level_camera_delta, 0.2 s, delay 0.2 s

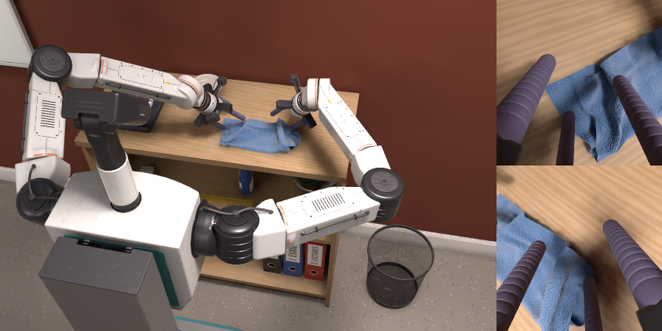R 52 1292 1341, -37 79 49, 46 -31 84, 78. L -131 1309 1358, 50 79 35, 82 -30 -48, 77. Camera 1731, -4 75 66, 100 6 0

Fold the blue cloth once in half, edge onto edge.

R499514502500500500500 L500501500500500500501
